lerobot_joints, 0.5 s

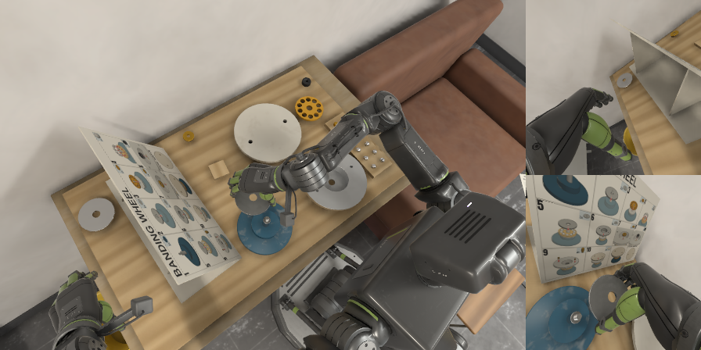R joints 108 4 -78 94 76 -83 62, 427 137 135, 1 1 -100, 86 51 1, 89, tips 15 -9 124, 21 96 125, 4 94 125, -13 91 121, -27 90 109. L joints 122 74 -79 73 90 -95 -4, 450 522 219, 0 -1 -100, -100 9 0, 96, tips 15 12 123, 21 -106 124, 4 -106 125, -13 -107 122, -28 -104 102. Torso joints 255. Base. Camera 252 355 904, 24 -34 -91, -70 -71 8
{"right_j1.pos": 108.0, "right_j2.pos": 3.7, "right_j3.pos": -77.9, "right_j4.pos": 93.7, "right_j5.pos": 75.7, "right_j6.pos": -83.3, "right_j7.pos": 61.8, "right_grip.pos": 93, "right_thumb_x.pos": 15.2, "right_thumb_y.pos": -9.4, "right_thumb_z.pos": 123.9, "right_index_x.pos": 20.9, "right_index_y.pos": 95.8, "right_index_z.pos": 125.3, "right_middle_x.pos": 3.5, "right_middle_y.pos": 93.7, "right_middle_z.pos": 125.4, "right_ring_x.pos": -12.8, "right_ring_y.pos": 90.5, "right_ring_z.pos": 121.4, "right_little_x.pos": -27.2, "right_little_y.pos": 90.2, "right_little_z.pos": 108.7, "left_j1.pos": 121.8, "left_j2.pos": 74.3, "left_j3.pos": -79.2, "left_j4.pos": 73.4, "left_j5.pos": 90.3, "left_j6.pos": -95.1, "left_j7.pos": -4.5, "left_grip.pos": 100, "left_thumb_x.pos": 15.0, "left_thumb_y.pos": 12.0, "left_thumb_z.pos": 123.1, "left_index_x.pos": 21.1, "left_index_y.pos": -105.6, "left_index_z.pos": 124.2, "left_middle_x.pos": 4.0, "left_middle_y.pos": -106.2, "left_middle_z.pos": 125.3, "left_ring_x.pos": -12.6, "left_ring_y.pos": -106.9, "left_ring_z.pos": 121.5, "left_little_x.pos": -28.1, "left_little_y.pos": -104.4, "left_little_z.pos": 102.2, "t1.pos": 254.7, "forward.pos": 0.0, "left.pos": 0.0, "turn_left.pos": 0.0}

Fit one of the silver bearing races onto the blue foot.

{"right_j1.pos": 109.4, "right_j2.pos": 1.7, "right_j3.pos": -77.2, "right_j4.pos": 103.4, "right_j5.pos": 76.2, "right_j6.pos": -87.4, "right_j7.pos": 73.6, "right_grip.pos": 77, "right_thumb_x.pos": 14.9, "right_thumb_y.pos": 12.3, "right_thumb_z.pos": 127.7, "right_index_x.pos": 20.2, "right_index_y.pos": 82.7, "right_index_z.pos": 126.5, "right_middle_x.pos": 3.9, "right_middle_y.pos": 85.6, "right_middle_z.pos": 125.1, "right_ring_x.pos": -12.5, "right_ring_y.pos": 88.1, "right_ring_z.pos": 121.5, "right_little_x.pos": -27.1, "right_little_y.pos": 90.2, "right_little_z.pos": 108.6, "left_j1.pos": 121.7, "left_j2.pos": 74.2, "left_j3.pos": -79.2, "left_j4.pos": 73.4, "left_j5.pos": 90.3, "left_j6.pos": -95.0, "left_j7.pos": -4.4, "left_grip.pos": 100, "left_thumb_x.pos": 15.0, "left_thumb_y.pos": 12.0, "left_thumb_z.pos": 123.1, "left_index_x.pos": 21.1, "left_index_y.pos": -105.6, "left_index_z.pos": 124.2, "left_middle_x.pos": 4.0, "left_middle_y.pos": -106.2, "left_middle_z.pos": 125.3, "left_ring_x.pos": -12.6, "left_ring_y.pos": -106.9, "left_ring_z.pos": 121.5, "left_little_x.pos": -28.2, "left_little_y.pos": -104.4, "left_little_z.pos": 102.2, "t1.pos": 254.9, "forward.pos": 0.0, "left.pos": 0.0, "turn_left.pos": 0.0}
